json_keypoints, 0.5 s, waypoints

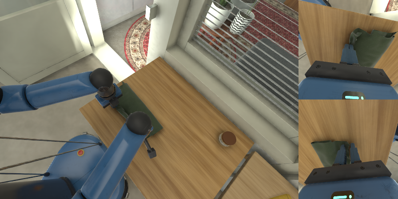R 400 -110 23, 7 0 -100, -100 0 -7, 17. L 398 86 22, 7 0 -100, 100 0 7, 2. Base. Camera 293 -200 679, 35 27 -90, 76 -65 9
{"right": {"points": [391.5, -109.5, 142.4, 418.2, -109.9, 24.0, 381.1, -109.8, 21.4]}, "left": {"points": [389.9, 85.8, 142.0, 409.0, 86.1, 23.1, 387.4, 86.1, 21.6]}, "base": [0.0, 0.0, 0.000]}

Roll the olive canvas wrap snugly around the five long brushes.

{"right": {"points": [377.1, -109.6, 164.2, 396.5, -109.6, 44.2, 356.8, -109.5, 44.3]}, "left": {"points": [376.8, 86.0, 165.0, 396.8, 86.5, 45.0, 356.9, 86.6, 45.0]}}
